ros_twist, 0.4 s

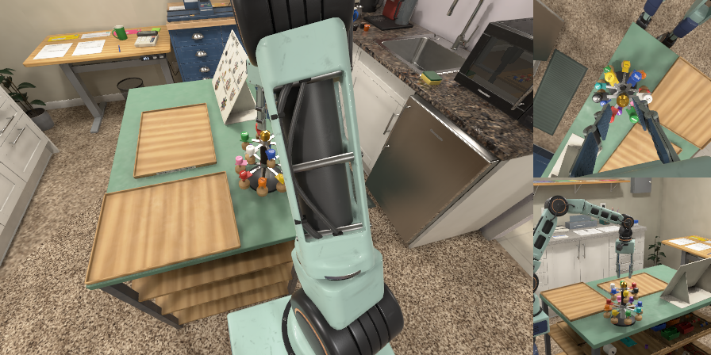R 558 -35 283, 1 0 -100, -74 67 0, 47. Base. Head -15 50. Camera -6 115 703, 62 -17 -77, -26 -97 0

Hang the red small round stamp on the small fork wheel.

twist: {linear: {x: -0.081, y: -0.069, z: 0.091}, angular: {x: 0.00, y: 0.00, z: 0.00}}
gripper: {position: 0.047}
cmd_vel: {linear: {x: 0.000, y: 0.000}, angular: {z: 0.000}}
head: {pan: 0.00, tilt: 0.00}
